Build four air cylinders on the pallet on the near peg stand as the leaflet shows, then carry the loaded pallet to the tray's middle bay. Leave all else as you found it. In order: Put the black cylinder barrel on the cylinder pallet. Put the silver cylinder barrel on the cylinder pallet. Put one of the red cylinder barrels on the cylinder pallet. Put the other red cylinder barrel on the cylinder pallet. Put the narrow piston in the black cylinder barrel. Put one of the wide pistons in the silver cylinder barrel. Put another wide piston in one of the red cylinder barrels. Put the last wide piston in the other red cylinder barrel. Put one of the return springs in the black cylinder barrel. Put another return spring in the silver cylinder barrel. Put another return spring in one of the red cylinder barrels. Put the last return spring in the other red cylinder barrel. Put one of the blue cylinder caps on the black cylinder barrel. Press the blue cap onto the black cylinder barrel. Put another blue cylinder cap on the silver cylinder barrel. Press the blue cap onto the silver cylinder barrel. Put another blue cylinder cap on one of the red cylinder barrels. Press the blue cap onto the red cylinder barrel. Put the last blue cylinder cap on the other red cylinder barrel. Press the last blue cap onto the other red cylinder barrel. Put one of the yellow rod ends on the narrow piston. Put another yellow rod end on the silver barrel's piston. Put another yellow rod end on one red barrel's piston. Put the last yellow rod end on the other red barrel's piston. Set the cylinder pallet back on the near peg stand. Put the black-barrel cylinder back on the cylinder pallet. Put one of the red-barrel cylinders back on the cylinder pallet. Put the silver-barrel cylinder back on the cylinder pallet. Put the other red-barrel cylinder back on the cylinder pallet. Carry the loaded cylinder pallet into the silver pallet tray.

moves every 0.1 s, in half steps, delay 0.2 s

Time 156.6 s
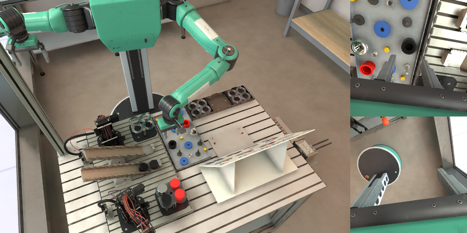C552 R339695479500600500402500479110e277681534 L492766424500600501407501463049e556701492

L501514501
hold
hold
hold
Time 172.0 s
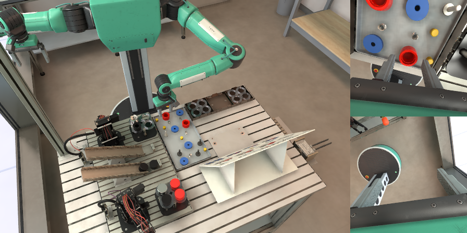C552 R339695479500600500402500479110e277681533 L484776469500600500413500450053e568710506

L501508501
L501502501
hold
L501500501500500500475
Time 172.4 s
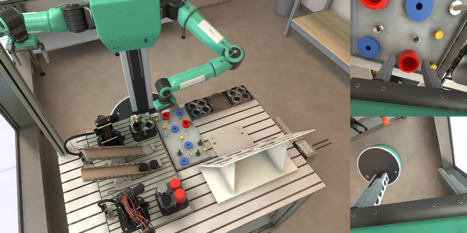C552 R339695479500600500402500479110e277681533 L483780469500600500413500450053e568711507

hold
hold
hold
hold
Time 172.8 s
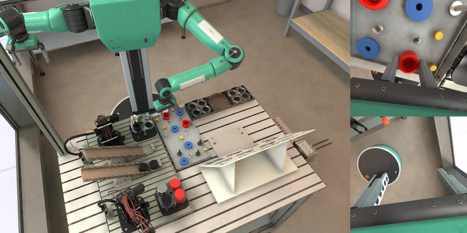C552 R339695479500600500402500479110e277681533 L483780469500600500413500450039e568711506

hold
L501486501500502500500
L500470500500506500500
L493448493500514500500
L486430483500522500500
L477420470500530500500
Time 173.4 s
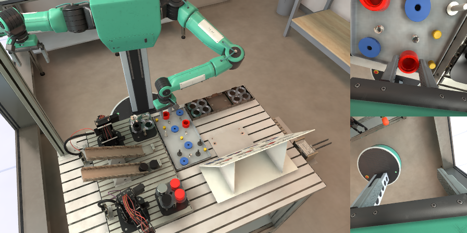C552 R339695479500600500402500479110e277681533 L483776469500600500412500453039e568708505

L469422458501536501500
L465432454501538501500
L463444449500538500500
L463456449499536501500
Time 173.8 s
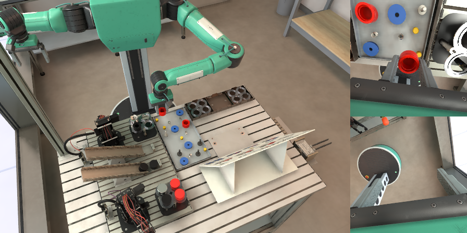C552 R339695479500600500402500479110e277681534 L478760461500600500403500475039e562699497

L463464449499536501500
L466476452499538501500
L467488454500538500500
L471504461500534500500
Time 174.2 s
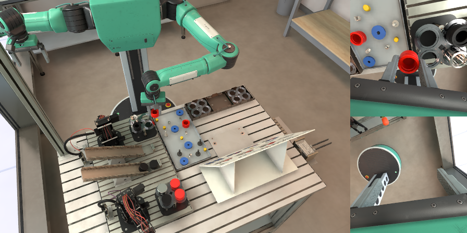C552 R339695479500600500402500479110e277681533 L470751449500600500400500503039e553695489

L478514471497530500500
L489520486497522500500
L496520496499512501500
L500512500
